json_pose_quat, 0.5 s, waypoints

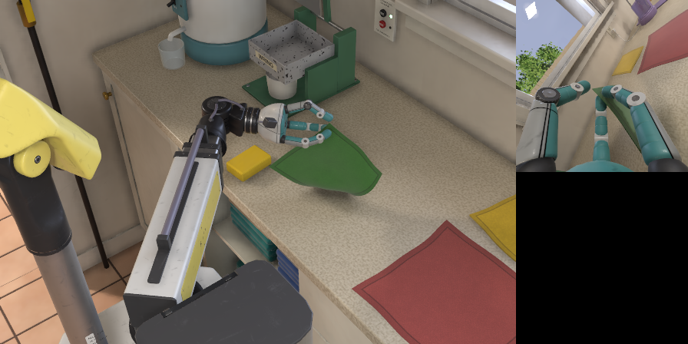R 219 -506 1111, -71 -70 -7, -7 16 -98, 15, tips 0 -28 147, 8 4 146, -8 3 146. Camera -737 270 2114, 63 -39 -67, -57 -82 -6
{"arm": {"position": [0.219, -0.506, 1.111], "rotation": [0.312, -0.226, -0.695, 0.608], "gripper": 0.015, "thumb": [0.000, -0.028, 0.147], "index": [0.008, 0.004, 0.146], "middle": [-0.008, 0.003, 0.146]}}

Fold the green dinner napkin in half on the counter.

{"arm": {"position": [0.218, -0.506, 1.111], "gripper": 0.012, "thumb": [0.000, -0.029, 0.147], "index": [0.006, 0.003, 0.145], "middle": [-0.005, 0.003, 0.145]}}
